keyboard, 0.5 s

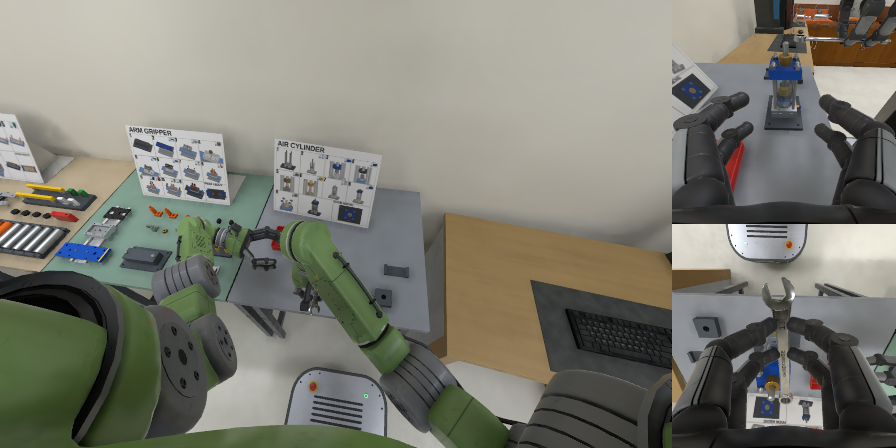R -54 638 240, 0 100 0, -100 0 10, 8, tips 18 -13 146, 18 10 146, -18 10 146, -18 -12 146. L -190 683 387, 96 26 -14, -14 0 -99, 72, tips 18 44 147, 18 -44 147, -18 -43 147, -18 44 146. Base. Camera 842, 0 81 59, 100 0 0

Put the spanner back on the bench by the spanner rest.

R> d49 r13 w31 q15 x8 thumb -1 0 1 index 1 0 -1 middle 1 0 0 ring 1 0 0 L> x1
